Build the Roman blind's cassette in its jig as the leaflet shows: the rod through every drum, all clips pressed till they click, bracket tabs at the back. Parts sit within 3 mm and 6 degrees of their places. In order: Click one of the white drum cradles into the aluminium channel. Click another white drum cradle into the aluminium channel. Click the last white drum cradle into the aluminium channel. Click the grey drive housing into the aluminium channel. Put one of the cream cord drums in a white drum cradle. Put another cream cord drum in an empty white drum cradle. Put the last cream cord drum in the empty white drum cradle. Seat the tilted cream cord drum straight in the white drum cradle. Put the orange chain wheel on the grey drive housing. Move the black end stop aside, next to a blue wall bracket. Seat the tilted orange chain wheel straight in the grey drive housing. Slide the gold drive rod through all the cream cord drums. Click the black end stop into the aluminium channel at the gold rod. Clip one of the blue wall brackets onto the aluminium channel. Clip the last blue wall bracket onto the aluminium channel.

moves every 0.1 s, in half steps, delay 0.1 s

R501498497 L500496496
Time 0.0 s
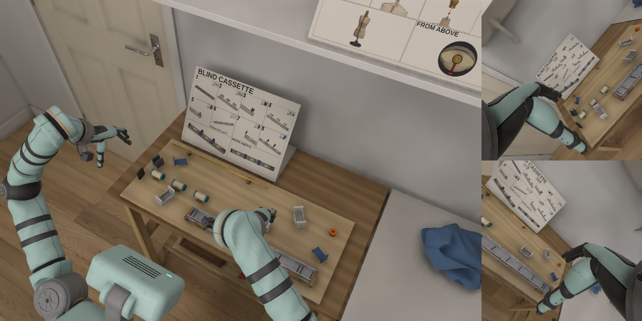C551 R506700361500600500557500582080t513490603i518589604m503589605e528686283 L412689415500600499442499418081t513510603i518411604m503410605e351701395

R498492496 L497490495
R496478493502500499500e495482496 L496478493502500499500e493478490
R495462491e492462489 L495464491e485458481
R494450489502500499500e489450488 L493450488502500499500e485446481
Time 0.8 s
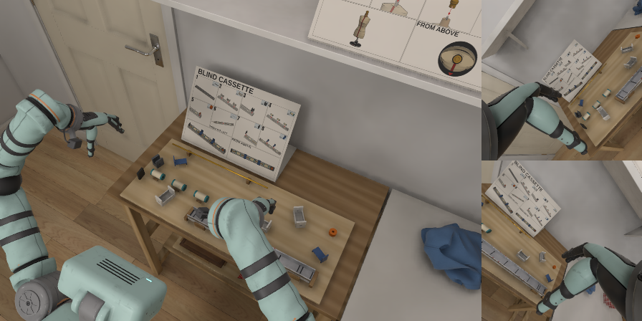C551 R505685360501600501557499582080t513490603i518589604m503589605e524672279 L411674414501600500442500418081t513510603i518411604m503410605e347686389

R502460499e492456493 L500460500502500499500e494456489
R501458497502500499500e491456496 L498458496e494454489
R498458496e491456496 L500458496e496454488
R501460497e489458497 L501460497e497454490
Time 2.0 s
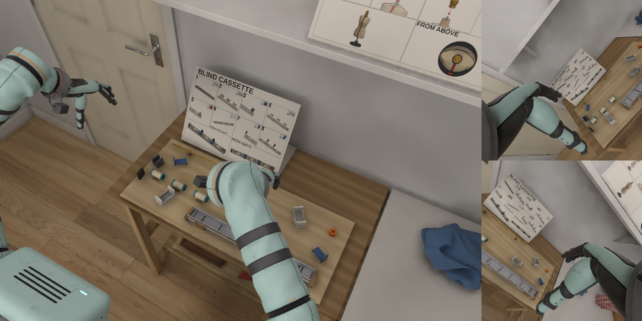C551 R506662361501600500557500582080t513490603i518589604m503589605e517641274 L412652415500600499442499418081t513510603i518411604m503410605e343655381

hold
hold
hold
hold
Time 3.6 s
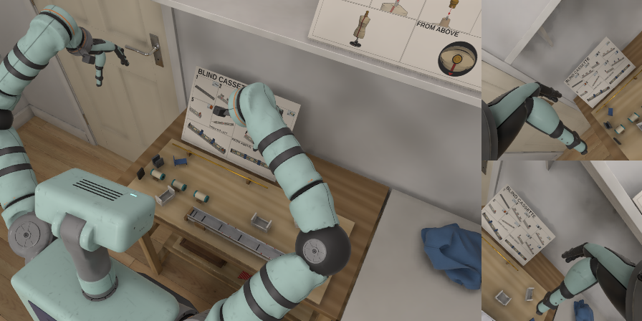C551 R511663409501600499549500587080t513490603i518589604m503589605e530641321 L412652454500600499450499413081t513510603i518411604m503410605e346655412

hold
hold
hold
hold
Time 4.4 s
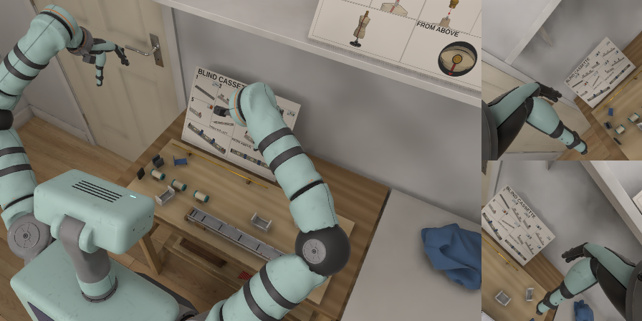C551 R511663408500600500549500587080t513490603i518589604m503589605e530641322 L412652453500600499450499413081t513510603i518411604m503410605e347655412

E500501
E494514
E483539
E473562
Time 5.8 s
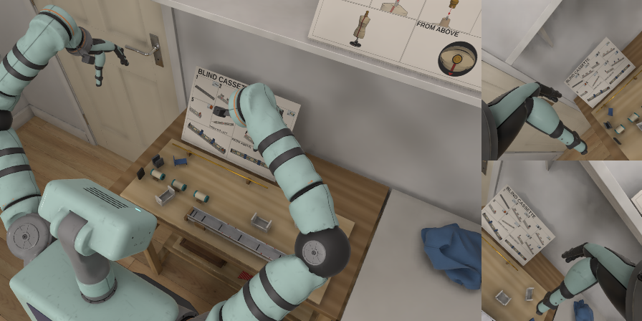C551 R511663408500600500549500587080t513490603i518589604m503589605e530641322 L412652452500600499450499413081t513510603i518411604m503410605e347655412

R493504500501500506500
R481510504502502515500e503506505
R471516510505502527500e504508507
R459522513506504538500e510514508
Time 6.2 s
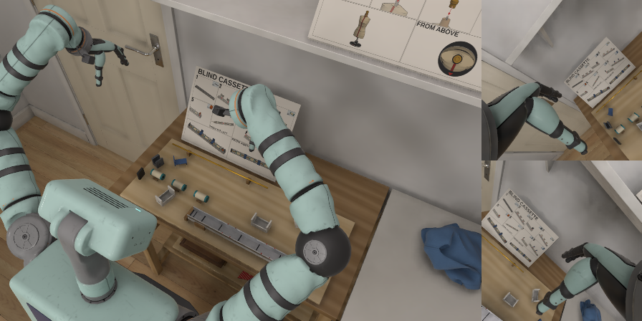C551 R507665409488599502550504587080t513490603i518589604m503589605e531642323 L412652453500600499450499413081t513510603i518411604m503410605e347655412

R448524515504508549500e511518510
R438524516504512561500e514522512
R429520517502518573500e518528510
R423508516497524588500e520530509
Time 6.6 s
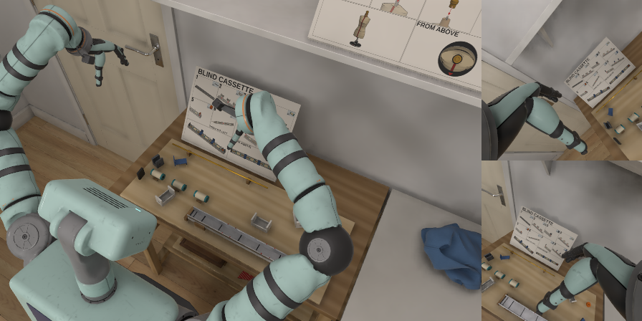C551 R494670413454588506551522583080t513490603i518589604m503590605e533645324 L412652453500600499450499413081t513510603i518411604m503410605e347655412

R421498517490530601500e521534511
R430484519482538611500e522536510
R443470522471544620500e524540509
R464460529461550630500e525546511
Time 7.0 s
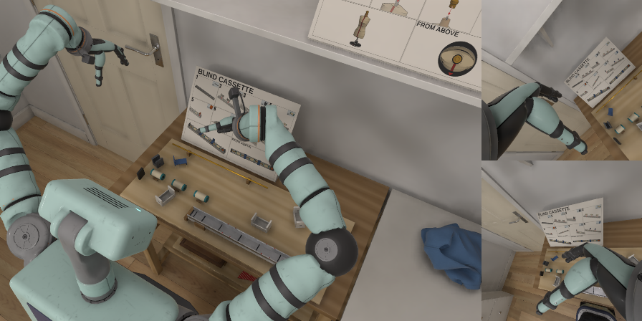C551 R475666419405522521531573561080t513490603i518589604m503590605e538653327 L412652453500600499450499413081t513510603i518411604m503410605e347655412

R492460537449556637500e525546506
R522466545438558642500e525550506
R551482551428558645500e524550505
R576510553421558649500
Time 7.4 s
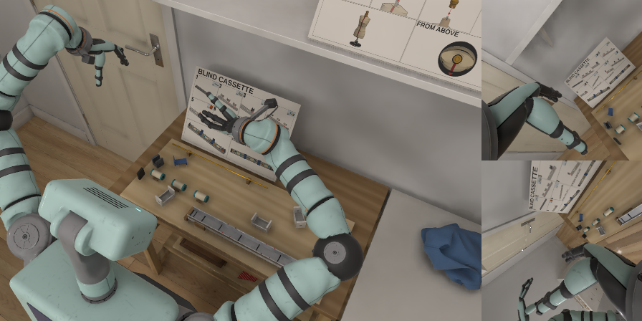C551 R477657429433458561466591525080t513490603i518589604m503590605e541660328 L412652453500600499450499413081t513510603i518411604m503410605e347655412

R592544550416560648500
R601578540413560647500
R598608523414560645500
R588632503415562639500
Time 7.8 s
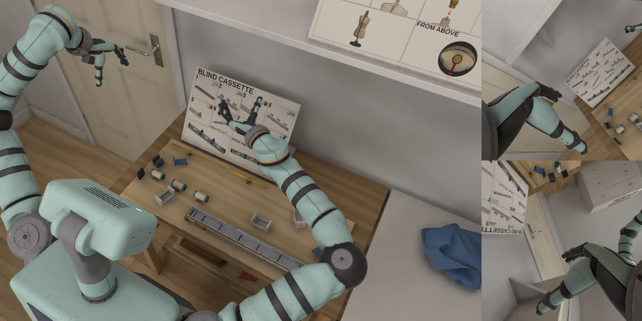C551 R503675442521496598403509521080t513490603i518589604m503590605e547673327 L412652453500600499450499413081t513510603i518411604m503410605e347655412

R575646481417566631500
R576644455425568617500e521560481
R581630429436568596500e528570458
R579614411445564575500e524568451
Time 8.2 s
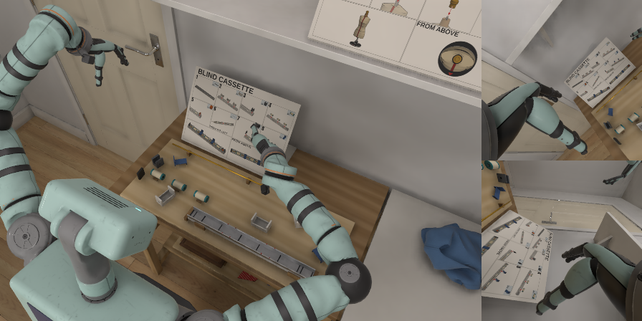C551 R521709432532572561444462574080t513490603i518589604m503590605e552685322 L412652453500600499450499413081t513510603i518411604m503410605e347655412

R567598402450556560500e519560447
R551584402453548549500e515548447
R538570407456540540500e510540454
R525554417463532531500e506532459
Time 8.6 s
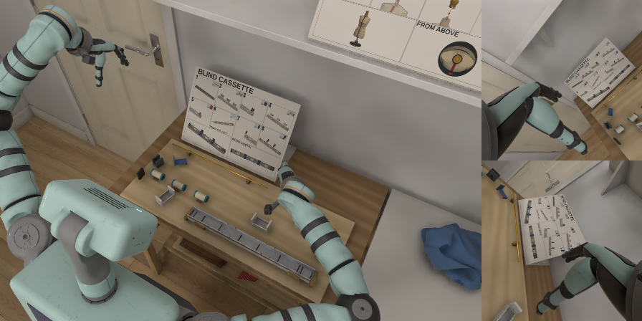C551 R532730410513597521490480597080t513490603i518589604m503590605e556697309 L413652452500600499450499413081t513510603i518411604m503410605e347655412

R517540427469526523500e502524468
R512526442475520517500e502516476
R506518459484514512500e501512486
R503508477490508506500e500508493
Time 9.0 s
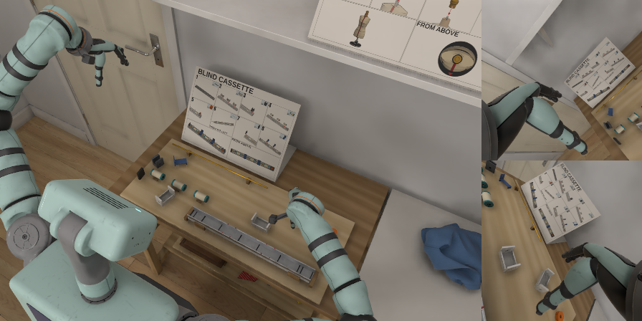C551 R535737397501600502507498600080t513490603i518589604m503590605e556700303 L413652452500600499450499413081t513510603i518411604m503410605e347655412

R501500490
hold
hold
hold
hold
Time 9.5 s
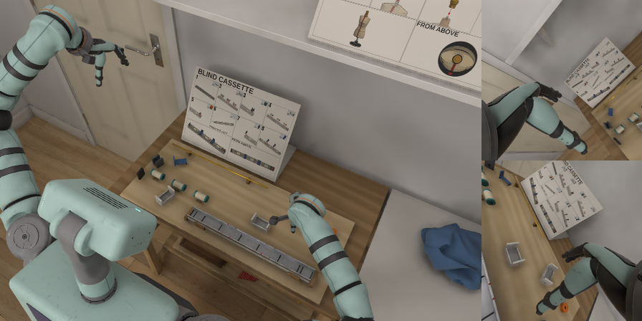C551 R535738396500600500508500600080t513490603i518589604m503590605e556700302 L413652452500600499450499413081t513510603i518411604m503410605e347655412

hold
R499494498
hold
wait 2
R493502500500488500500i500497501m500499500
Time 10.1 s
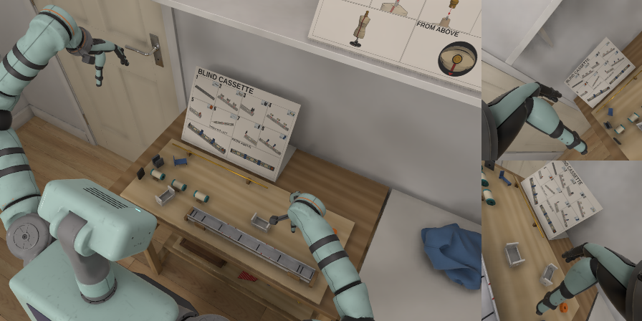C551 R535737396500600500508500600080t513490603i518589604m503590605e556700302 L413652452500600499450499413081t513510603i518411604m503410605e347655412

R484510505500476500500t500509503i500494502m500497501
R475520513500462500500t500502501i500498501m500498500
R465526519500448500500t500506501i500496501m500498500 L499498498
R461528521503444501500t500516502i500488502m500493500
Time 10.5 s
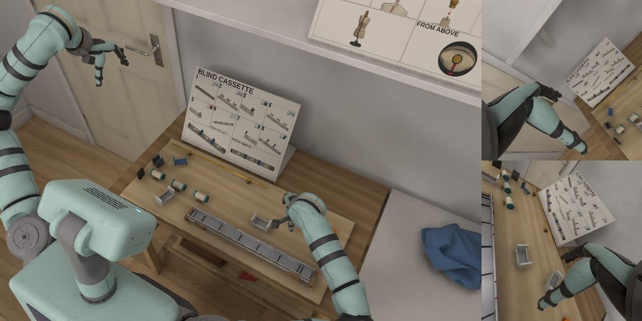C551 R531741398500600499485501599079t513494605i518585606m503587606e556703304 L413652452500600499450499413081t513510603i518411604m503410605e347655412

R461526521503444501500t500502501i500501500m500500499
R464524522500444500500t500496499m500499499
R465524523500442500500m500502500
R462526523500442500500
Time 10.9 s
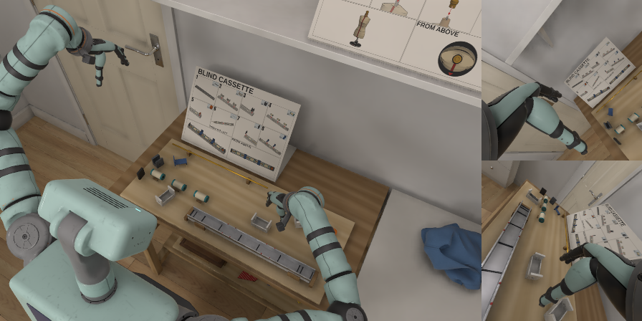C551 R522748404500600500440500580076t513495605i518584606m503585605e552713316 L413652452500600499450499413081t513510603i518411604m503410605e347655412

R462528518502444499500
R467526515502454499500
R473522509500464500500t500499500
R486518504500480500500
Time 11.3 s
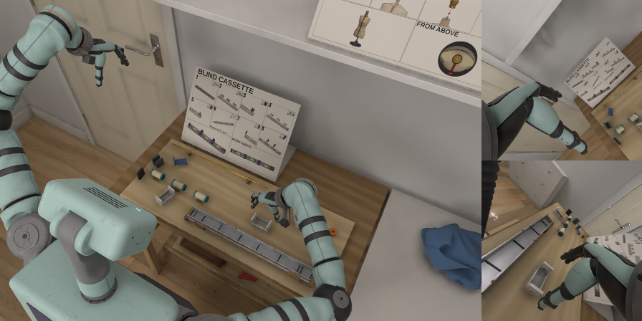C551 R515755408500600500415500553078t513494604i518585606m503586605e547718326 L413652453500600499450499413081t513510603i518411604m503410605e347655412

R497514499
R501506497
R501500497
hold
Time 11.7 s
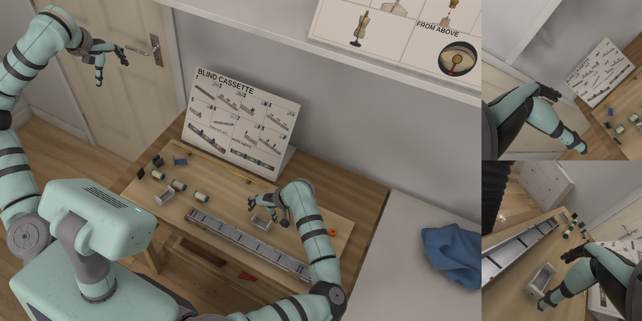C551 R514757408500600500414500551079t513494604i518585606m503586605e547719327 L413652452500600499450499413081t513510603i518411604m503410605e347655412

hold
R495510496
R491524493
R493530492
R497530495
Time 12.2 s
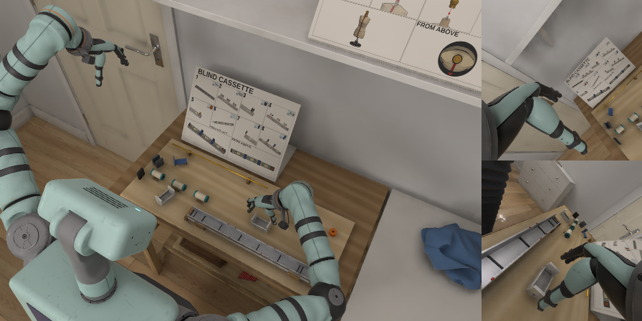C551 R513760407500600500414500551079t513494604i518585606m503586605e546721326 L412652453500600499450499413081t513510603i518411604m503410605e347655412

R498522497
R500514496
hold
R499498498
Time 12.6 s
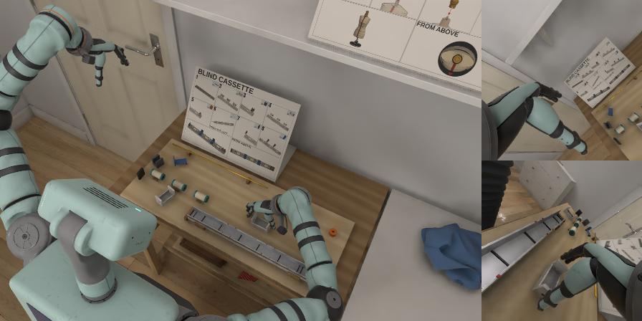C551 R513766407500600500414500551079t513494604i518585606m503586605e545724325 L413652453500600499450499413081t513510603i518411604m503410605e347655412

hold
R499498498
Rt500503500m500498500
R500502500t500508500i500495500m500492500
R503506501t500512500i500491500m500488500
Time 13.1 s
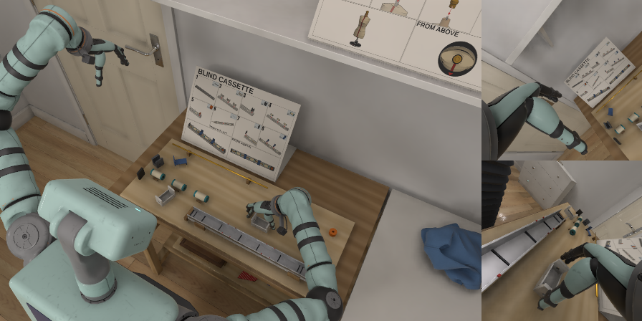C551 R513766407500600500414500551073t513497605i518583606m503583605e545724325 L413652453500600499450499413081t513510603i518411604m503410605e347655412

R502504499t500511500i500492499m500488500
Rt500505500m500495500
Rt499500500i500501499m500499500
Rt500513499i500498501m500496499
